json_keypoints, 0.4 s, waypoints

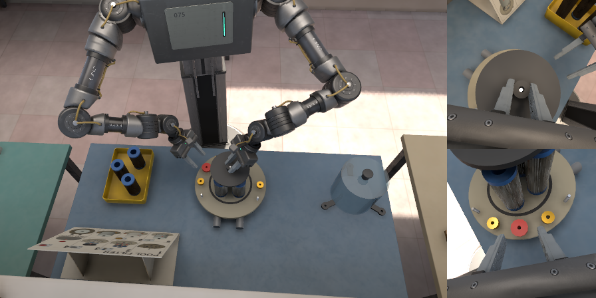R 383 -71 117, 33 47 -82, 82 -57 0, 54. L 476 47 200, 13 -53 -84, -97 -23 0, 26. Base. Camera 1050 -32 1319, -50 5 -86, 14 99 -2
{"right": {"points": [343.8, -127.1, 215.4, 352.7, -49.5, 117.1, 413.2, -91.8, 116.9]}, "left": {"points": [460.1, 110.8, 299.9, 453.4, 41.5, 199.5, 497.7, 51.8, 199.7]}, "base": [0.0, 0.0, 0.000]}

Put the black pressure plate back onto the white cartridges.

{"right": {"points": [351.6, -108.7, 212.9, 360.4, -31.1, 114.6, 420.9, -73.5, 114.3]}, "left": {"points": [460.4, 110.0, 278.3, 445.1, 39.5, 177.5, 506.0, 53.8, 177.7]}}
